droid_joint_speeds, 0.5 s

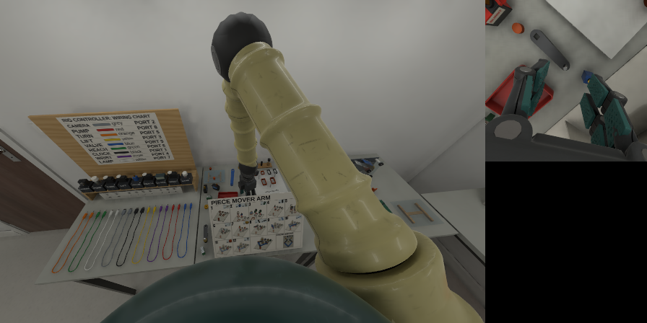R joints 123 -20 1 112 46 -13 37, 631 -78 90, 0 0 -100, -89 -45 0, 56. Torso joints 784. Base. Head -5 45. Camera 131 -8 854, 70 -6 -71, -9 -100 0

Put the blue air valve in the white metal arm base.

[-0.07, 0.17, 0.09, 0.12, -0.03, 0.25, -0.13, 0.64, 0.000, 0.000, 0.000, 0.000, 0.00, 0.00]
